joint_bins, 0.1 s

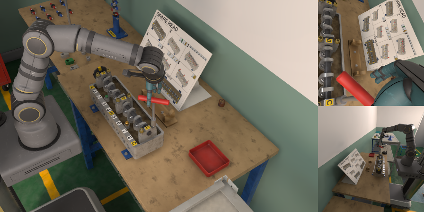R joints 14 15 -25 91 31 73 -87, 429 -184 299, -17 -15 -97, 74 64 -23, 81, tips 13 -9 104, 18 88 105, 3 88 106. Torso joints 586. Base. Camera -18 -880 1101, 39 58 -72, 84 -55 2

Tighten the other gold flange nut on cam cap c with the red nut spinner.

127 131 128 123 125 130 131 255 128 128 128 128 128 128 128 128 128 128 128 128 128
